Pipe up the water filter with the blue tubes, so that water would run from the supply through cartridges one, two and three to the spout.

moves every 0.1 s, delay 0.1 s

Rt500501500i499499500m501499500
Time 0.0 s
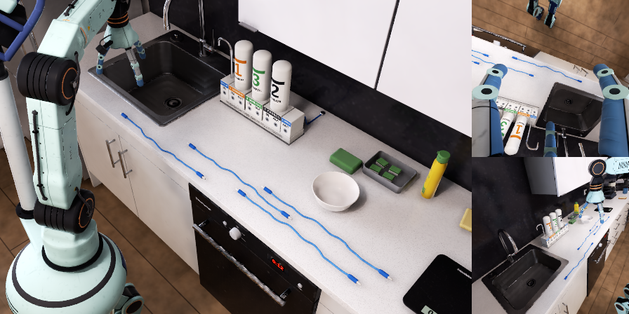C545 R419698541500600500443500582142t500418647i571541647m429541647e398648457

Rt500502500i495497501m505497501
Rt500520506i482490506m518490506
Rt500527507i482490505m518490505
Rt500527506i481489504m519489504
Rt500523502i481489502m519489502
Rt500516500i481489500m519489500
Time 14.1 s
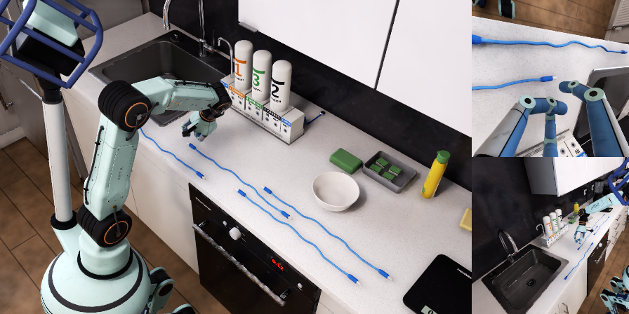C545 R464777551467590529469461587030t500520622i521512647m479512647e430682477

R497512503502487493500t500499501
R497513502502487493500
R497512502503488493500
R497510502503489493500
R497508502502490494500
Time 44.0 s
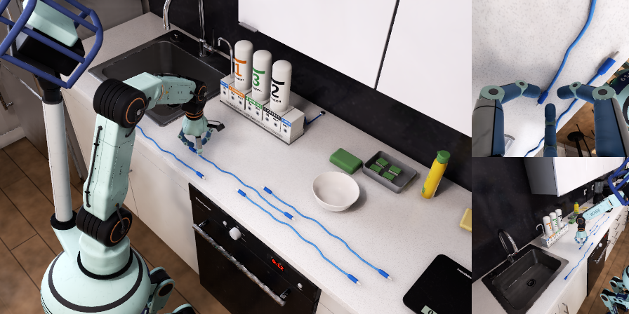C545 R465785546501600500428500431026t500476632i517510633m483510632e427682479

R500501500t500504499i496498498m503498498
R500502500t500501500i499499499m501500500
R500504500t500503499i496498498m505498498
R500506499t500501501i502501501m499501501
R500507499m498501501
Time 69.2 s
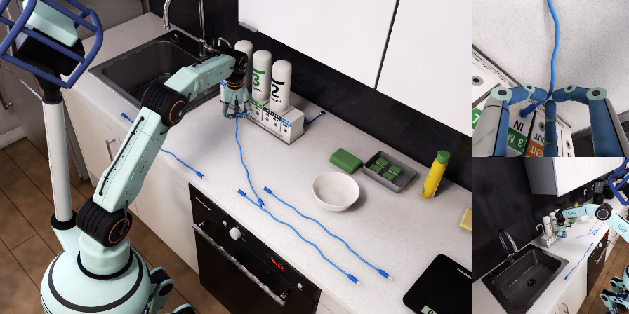C545 R501780583504600504412502547018t500482632i514508632m486509632e448708510

R500497499
R499494498t500501500
R498490497
R496488497
R495488495
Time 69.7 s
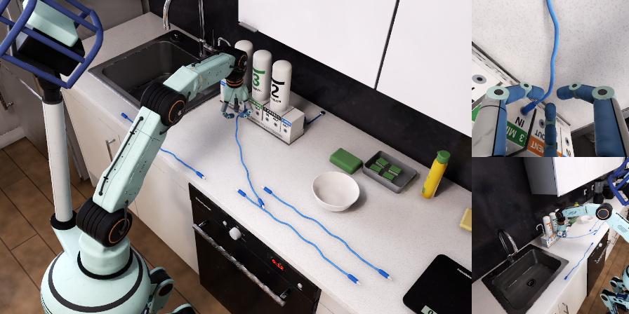C545 R500777582505600504412502547022t500481632i517510632m484510632e447706509

R494489494
R496492496
hold
hold
hold
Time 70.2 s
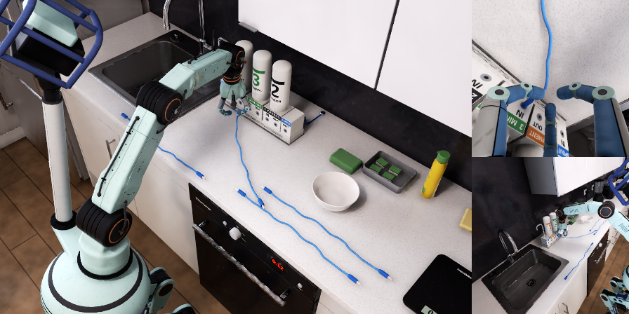C545 R498773581505600504412502547022t500481632i517510632m484510632e446704507

R500500498500503500500
R499500496500507500500
R498500494500510500500
R498500493500513500500
R498501491500516501500
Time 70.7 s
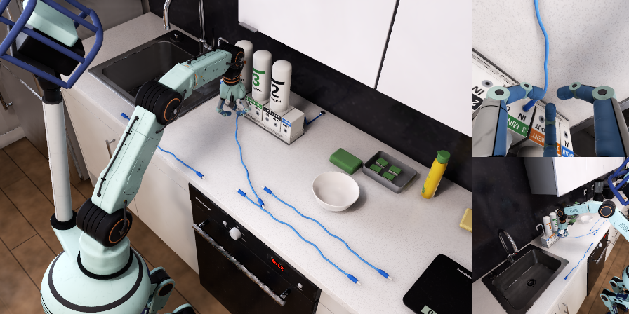C545 R498773579505600503418502556022t500481632i517510632m484510632e445702505

R498501490500518501500
R498500490500518500500
R498500490500518500500
R498500489500518501500
R499499489500518501500
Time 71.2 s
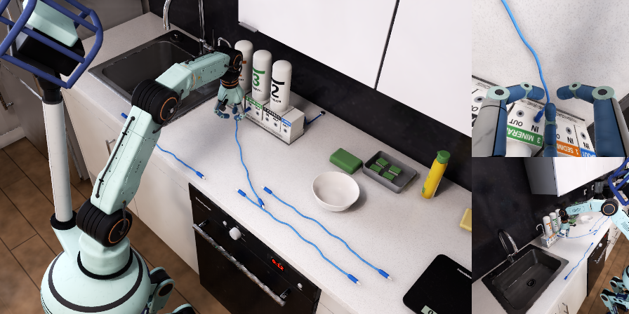C545 R497774573505600502441501580022t500481632i517510632m484510632e443698502

R500499489500518500500
R500499488500518500500
R500499488500518501500
R500500488499518501500
R499501488499518501500
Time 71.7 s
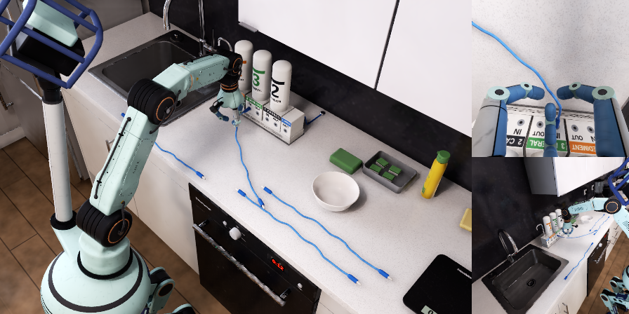C545 R496773567505600501471501596022t500481632i517510632m484510632e442695498

R498501487500518500500
R499500487500518500500
R500499487500518500500
R501500488500518501500
R502500488500518501500
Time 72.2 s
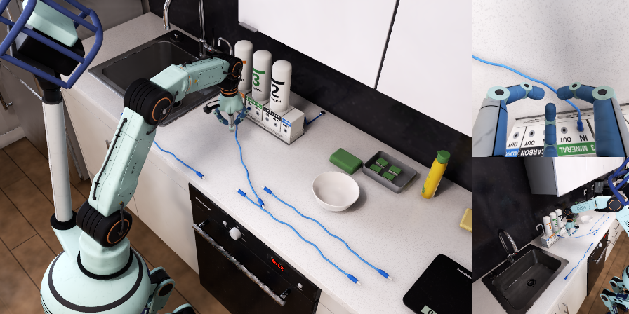C545 R496773560504600499505501600022t500481632i517510632m484510632e441692494

R502500487500518500500
R502501487500518500500
R502501486500518500500
R503501486500518500500
R502501486500518500500
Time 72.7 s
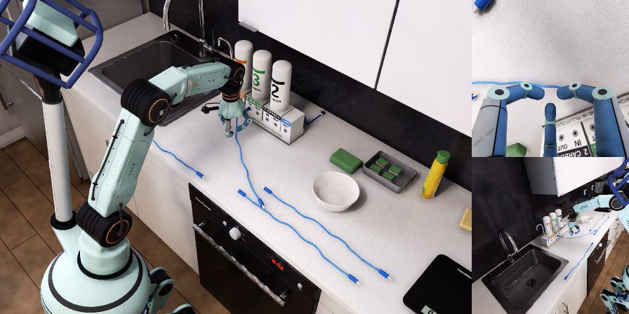C545 R497774553503600498538500592022t500481632i517510632m484510632e440690490

R502501487500518501500
R503502486500518501500
R504503486500518500500
R504502485501518500500
R503502484501518500500
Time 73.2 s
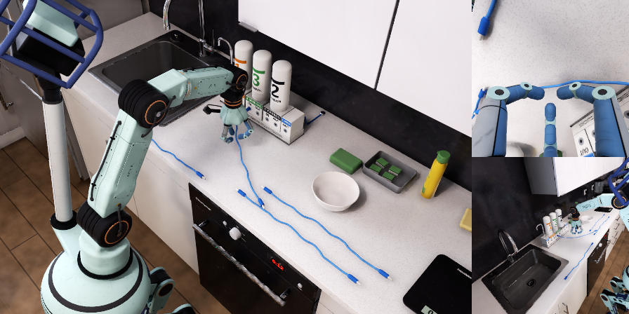C545 R498775545502600498567500574022t500481632i517510632m484510632e439688486

R503502485500518500500
R505503485500518500500
R505504485500518500500
R505504484500518500500
R505504484500518500500
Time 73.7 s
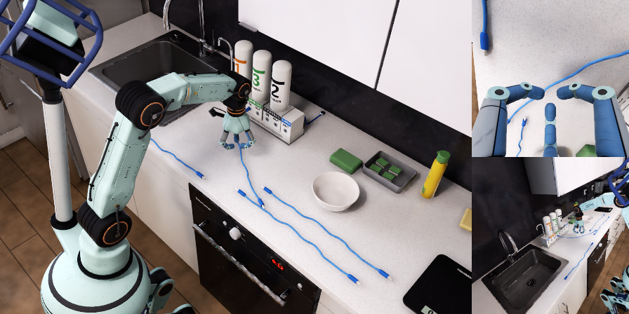C545 R500777537501600499588500547022t500481632i517510632m484510632e438687482

R505504484500518500500
R506504484500517500500
R506504484500518500500
R506504484500518500500
R507505483500518500500
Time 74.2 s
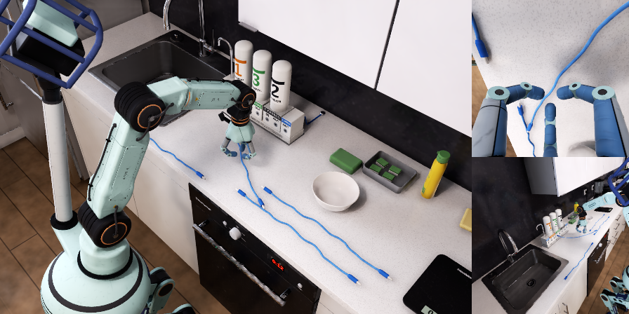C545 R503779528500600499599500515022t500481632i517510632m484510632e438686480

R507505483500518500500
R506505483501518500500
R506505484501517500500
R506505485500515500500
R505504488500511500500
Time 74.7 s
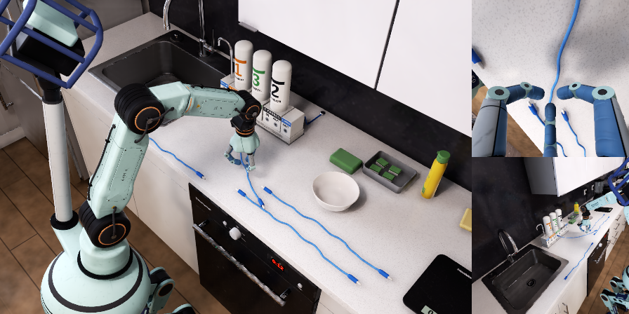C545 R507781519500600500598500482022t500481632i517510632m484510632e438685477

R503502492500508500500
R502501496
hold
hold
hold
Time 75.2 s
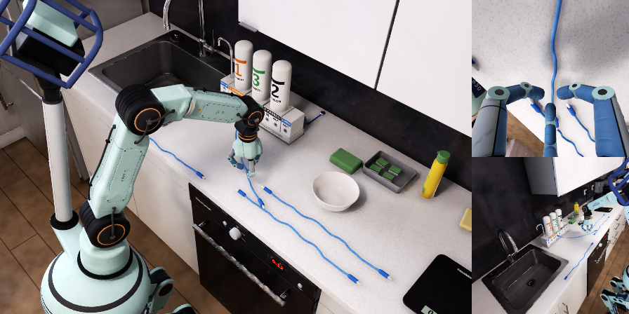C545 R508782516500600500596500472022t500481632i517510632m484510632e439685477

R500501499500503500500
R500502497500506500500
R500503497500510500500
R500505497500513500500
R501507496500515500500
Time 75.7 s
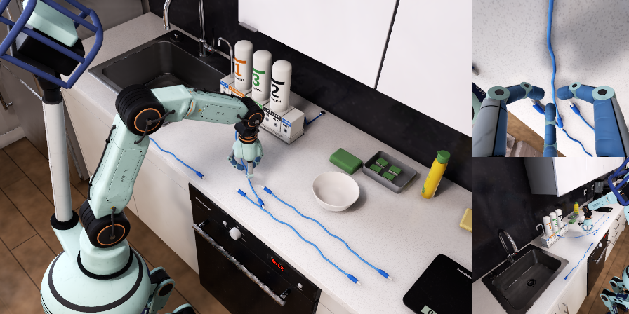C545 R508784515500600500591500459022t500481632i517510632m484510632e439685477

R501508496500516500500
R501508497500517500500
R501509498500517500500
R501510498500516500500
R500511499500513500500
